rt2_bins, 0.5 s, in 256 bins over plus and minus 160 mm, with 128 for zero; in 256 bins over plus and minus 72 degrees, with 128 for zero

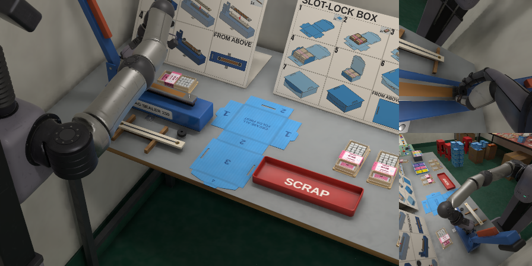R 542 9 97, -1 1 -100, -80 60 1, 17, tips 11 25 104, 20 54 105, 6 55 106, -8 36 47. Camera -685 -938 1239, 64 39 -67, 49 -87 -3

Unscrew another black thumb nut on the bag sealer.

0 128 128 128 128 128 128 176 126 100 139 130 144 133 128 145 134 128 128 128
